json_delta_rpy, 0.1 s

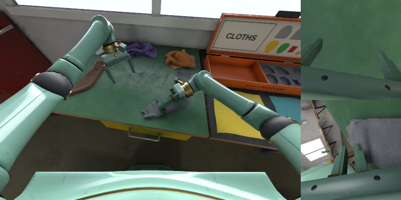R 422 -47 839, -35 84 -42, 17 -39 -91, 14. L 578 138 876, -33 -26 -91, -64 77 1, 109. Base. Head 0 57. Camera 169 0 1280, 54 0 -84, 0 -100 0

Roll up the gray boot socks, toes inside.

{"right": {"position": {"x": 1.3, "y": -3.5, "z": 2.3}, "rotation": {"roll": -0.5, "pitch": 0.0, "yaw": 0.0}}}
